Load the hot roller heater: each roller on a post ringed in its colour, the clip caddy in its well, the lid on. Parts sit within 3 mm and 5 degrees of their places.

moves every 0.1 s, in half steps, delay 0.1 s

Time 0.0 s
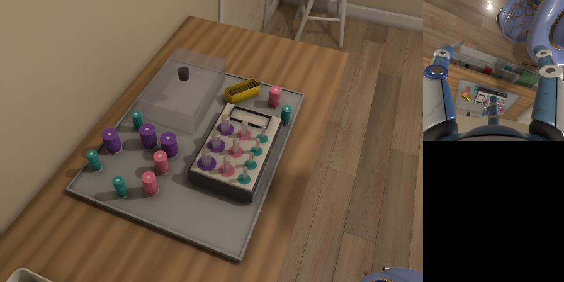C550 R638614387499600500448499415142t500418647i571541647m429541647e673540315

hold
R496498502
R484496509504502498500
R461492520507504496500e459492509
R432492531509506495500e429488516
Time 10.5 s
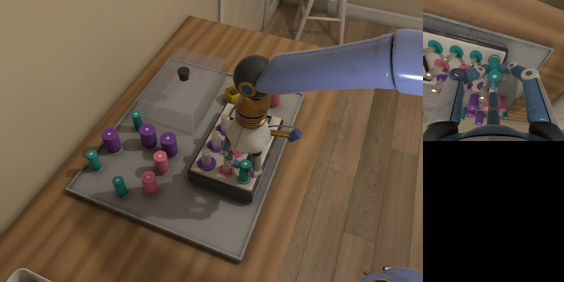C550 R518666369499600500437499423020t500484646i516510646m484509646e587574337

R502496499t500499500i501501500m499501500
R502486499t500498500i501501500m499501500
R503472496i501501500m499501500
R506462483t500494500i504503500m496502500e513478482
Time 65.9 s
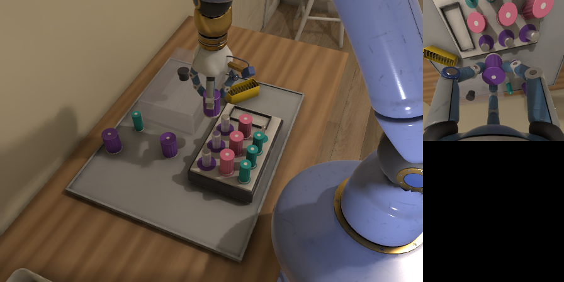C550 R504650408498600500408498460035t500476645i521513646m477513645e536533355

R522508502
R505504502i476485486m525487486
R500502500
hold
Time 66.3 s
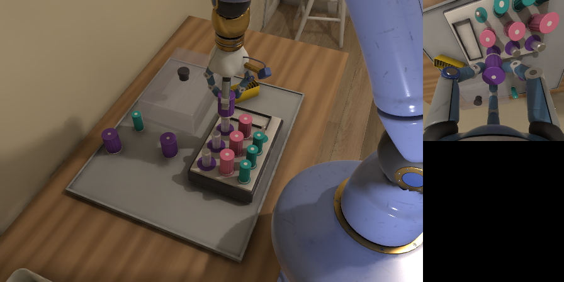C550 R508651408499600500408499461035t500476645i521513646m477513645e537533356

hold
R498508501
R498518501
R498524501
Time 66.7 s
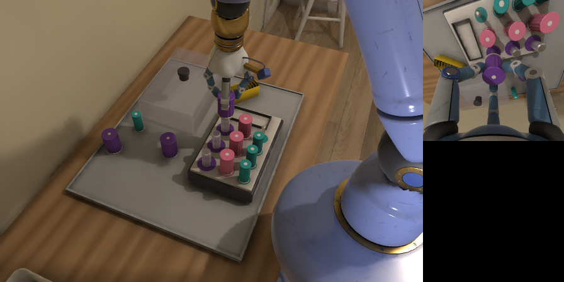C550 R508652408499600500408499461035t500476645i522513646m477513645e535534357

R498526501e481512506
R500532500
R501542497
R502544499
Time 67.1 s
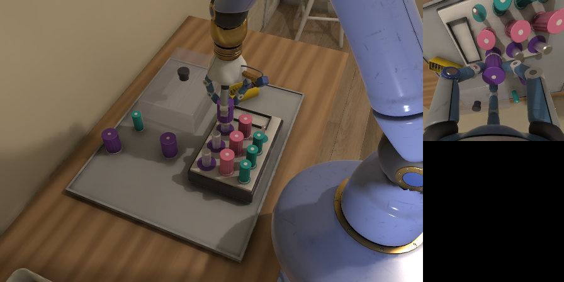C550 R507659408499600500408499461035t500476645i522513646m477513645e531537359

R503538501
R501526502
R498514501
hold
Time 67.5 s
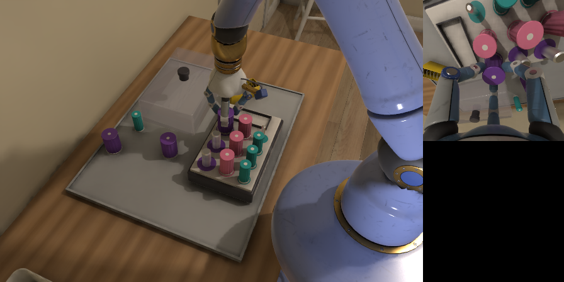C550 R508666408499600500408499461035t500476645i522513645m477513645e529540363

hold
Rt500510496i487492494m513493494
Rt500501500i499500500m501500500
Rt500499500i501500500m499500500
R499498498t500499500i501501500m499501500
R499486498t500498500i501501500m499501500
R499472498t500498500i502501500m498501500
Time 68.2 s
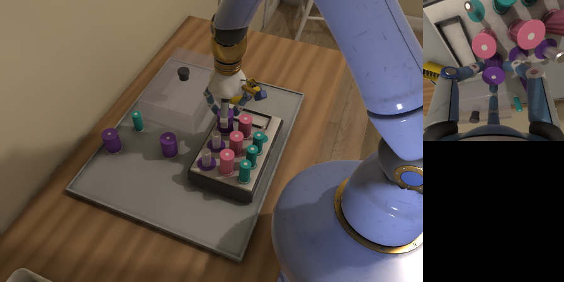C550 R507666408499600500408499461040t500473646i524514646m475515646e530539362

R489462497t500496500i503502500m497502500
R472462490m498501500
R442474482t500497500i503502500
R416490476t500498500m499500500
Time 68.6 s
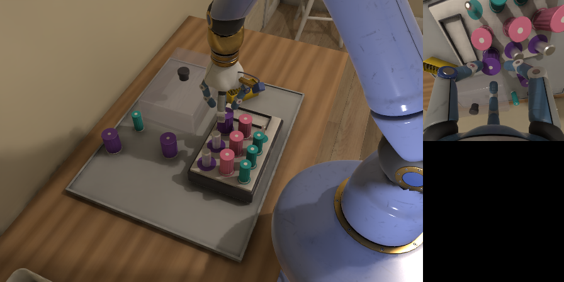C550 R503659407499600500408499462046t500469646i526516646m473516646e530537357

R401510475t500498501m498501501
R401524475i501501501
R405530477
R415534478e446548489
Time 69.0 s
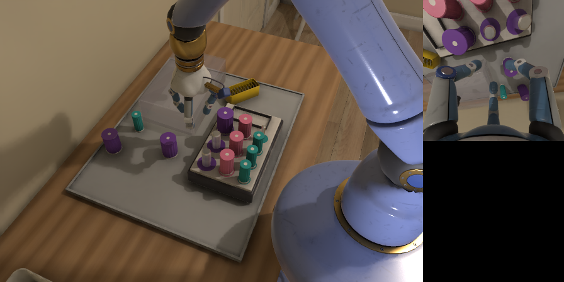C550 R482661401499600500408499461050t500467647i528517646m471517646e519545355

R442536486e459540493
R468532492
R489520497
R499508498
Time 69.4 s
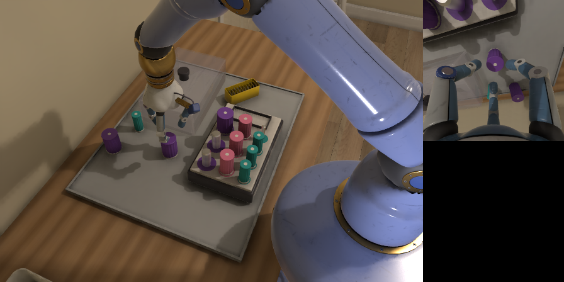C550 R471668399499600500408499461051t500467647i529517647m471517647e512552354

R502502499
hold
hold
R501506502t500498500i502500500m499501500
R503514501
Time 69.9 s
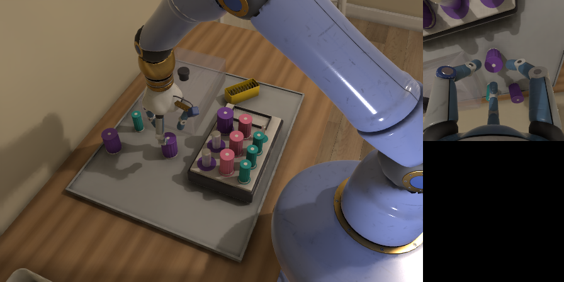C550 R471669399499600500408499461051t500467647i529517647m471517647e512552354

R500526500
R497536499m499500500
R497536499
R500526500
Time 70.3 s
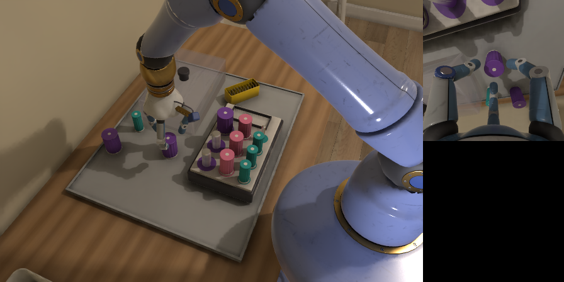C550 R471675399499600500408499461054t500465647i530517647m470518647e510556356

R502514499
hold
R500500500
hold
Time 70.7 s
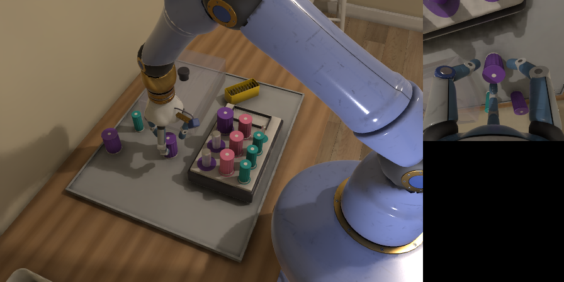C550 R471678399499600500408499461054t500465647i530517647m470517647e509557357

Rt500504500i496498500m502499500
R500500500t500506500i495497500m504498500
R502502499i495497500
Rt500506500i495497500m504498500
R500502500t500506500i495497500m504498500
R500500500t500506500i495497500m504497500
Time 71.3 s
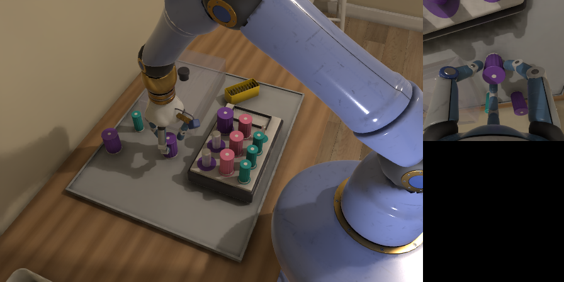C550 R471678398499600500408499461041t500472647i525514647m474515647e509557357

R501498502t500503500i494497500m504497500
Rt500505498i494497497m504497498
R500494500t500513494i484491492m515492493
R502484499t500521490i475485485m525487487
